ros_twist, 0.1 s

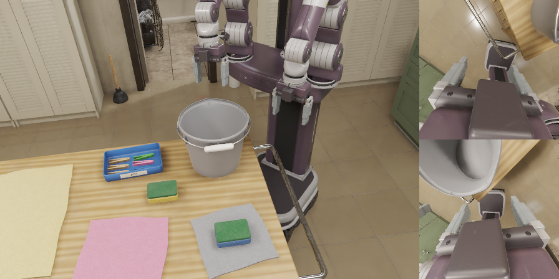R 398 -73 1042, 13 12 -98, 17 -98 -10, 94. L 354 213 980, 0 0 -100, 0 -100 0, 94. Camera 1236 605 1658, -59 -50 -63, -61 79 -5

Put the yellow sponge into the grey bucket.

right_twist: {linear: {x: 0.239, y: -0.002, z: 0.039}, angular: {x: 0.07, y: -0.28, z: 0.28}}
right_gripper: {position: 0.094}
left_twist: {linear: {x: 0.000, y: 0.000, z: 0.000}, angular: {x: 0.00, y: 0.00, z: 0.00}}
left_gripper: {position: 0.094}
